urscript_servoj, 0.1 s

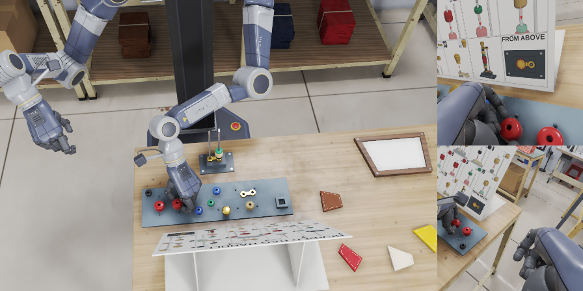R joints 60 44 -29 96 64 -105 -8, 461 -330 203, -9 33 -94, 96 26 0, 27, tips 16 18 107, 16 76 107, 6 44 74, -10 40 66, -21 39 59. L joints -16 47 -51 56 -4 -81 106, 578 -78 12, 19 -23 -96, -76 -65 0, 19, tips 17 -23 106, 17 -70 108, 7 -43 75, -10 -40 66, -21 -39 60. Torso joints 562. Base. Camera 1102 -10 1101, -55 5 -83, 9 100 0
servoj([1.0461, 0.7757, -0.5144, 1.6765, 1.1094, -1.8239, -0.1478]) # right
rq_move(182) # right
set_thumb([0.016, 0.018, 0.107]) # right
set_index([0.016, 0.076, 0.107]) # right
set_middle([0.006, 0.044, 0.074]) # right
set_ring([-0.010, 0.040, 0.066]) # right
set_little([-0.021, 0.039, 0.059]) # right
servoj([-0.2867, 0.8229, -0.8980, 0.9856, -0.0775, -1.4170, 1.8560]) # left
rq_move(206) # left
set_thumb([0.017, -0.023, 0.106]) # left
set_index([0.017, -0.070, 0.108]) # left
set_middle([0.007, -0.043, 0.075]) # left
set_ring([-0.010, -0.040, 0.066]) # left
set_little([-0.021, -0.039, 0.060]) # left
set_torso([0.562])
set_base([0.000, 0.000, 0.0000])

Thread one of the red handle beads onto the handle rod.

rq_move(181) # right
set_middle([0.006, 0.043, 0.074]) # right
set_little([-0.021, 0.039, 0.058]) # right
rq_move(217) # left
set_thumb([0.018, -0.026, 0.106]) # left
set_index([0.018, -0.065, 0.108]) # left
set_little([-0.022, -0.039, 0.059]) # left
set_base([0.000, 0.000, 0.0001])
